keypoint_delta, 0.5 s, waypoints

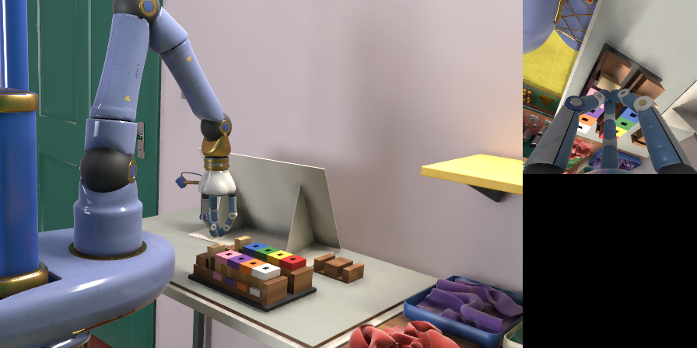R -83 434 1407, 5 100 -5, 67 0 74, 0, tips 0 -8 147, 7 4 147, -8 4 147. Base. Camera 574, 1 20 98, 100 -6 0

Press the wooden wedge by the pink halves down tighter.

R505486502487500491508500515t500490499i509505500m492505499 B500500500
